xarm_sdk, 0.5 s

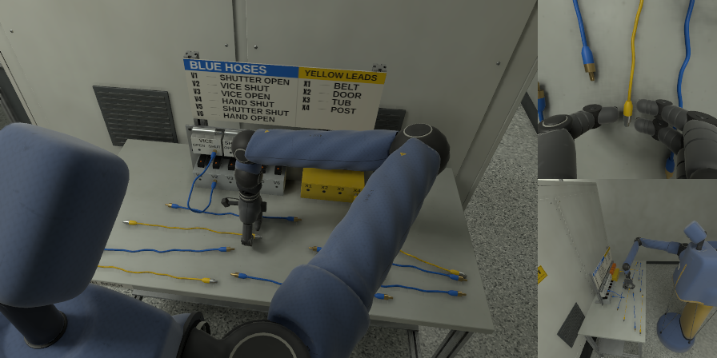R 686 -104 22, -1 0 -100, 100 -2 -1, 22, tips 0 -23 159, 15 22 160, -15 21 160. Base. Camera -105 -270 1073, 70 10 -71, 14 -99 0
arm.set_servo_cartesian([686.1, -103.5, 22.3, -179.7, 0.2, 88.8])
arm.set_gripper_position(125)
arm.move_thumb(0.0, -23.3, 158.8)
arm.move_index(15.2, 21.8, 160.4)
arm.move_middle(-15.2, 21.3, 159.9)
base.move(0.0, 0.0, 0.0)

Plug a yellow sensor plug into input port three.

arm.set_servo_cartesian([685.6, -100.3, -0.6, -179.8, 0.1, 88.9])
arm.set_gripper_position(126)
arm.move_thumb(0.0, -23.2, 158.8)
arm.move_index(15.2, 21.6, 160.3)
arm.move_middle(-15.2, 21.2, 159.9)
